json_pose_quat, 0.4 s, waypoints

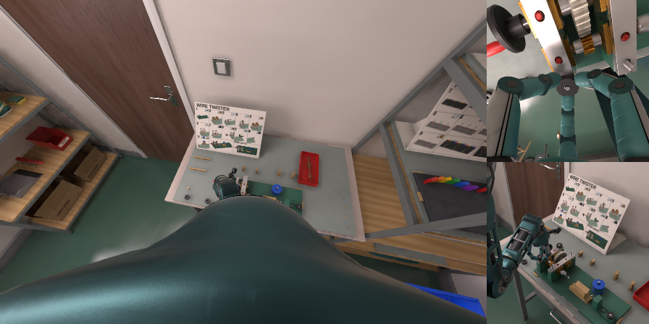R 356 110 122, -1 0 -100, -84 -54 1, 21, tips 0 -19 150, 16 9 151, -17 10 151. Base. Camera 97 4 919, 50 3 -87, 7 -100 0
{"arm": {"position": [0.356, 0.110, 0.122], "rotation": [0.001, 0.878, -0.478, -0.004], "gripper": 0.021, "thumb": [0.000, -0.019, 0.150], "index": [0.016, 0.009, 0.151], "middle": [-0.017, 0.010, 0.151]}, "base": [0.000, 0.000, 0.000]}

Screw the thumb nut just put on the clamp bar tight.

{"arm": {"position": [0.355, 0.110, 0.125], "rotation": [0.000, 0.870, -0.493, 0.000], "gripper": 0.025, "thumb": [0.000, 0.011, 0.130], "index": [-0.022, -0.012, 0.117], "middle": [0.023, -0.013, 0.115]}}
